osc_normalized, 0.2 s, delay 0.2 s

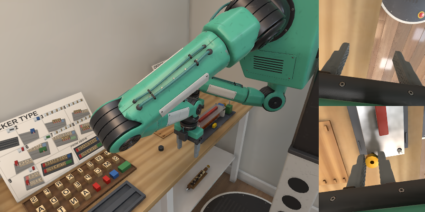R 378 39 101, 0 0 -100, -100 1 0, 21. L 264 230 91, 0 1 -100, -100 0 0, 73. Base. Camera -131 801 694, 60 -63 -49, -74 -67 -5

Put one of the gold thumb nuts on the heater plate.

[-0.001, -0.002, -0.015, 0.000, 0.000, 0.000, 0.81, 0.000, 0.000, 0.000, 0.000, 0.000, 0.000, -0.34, 0.000, 0.000, 0.000]
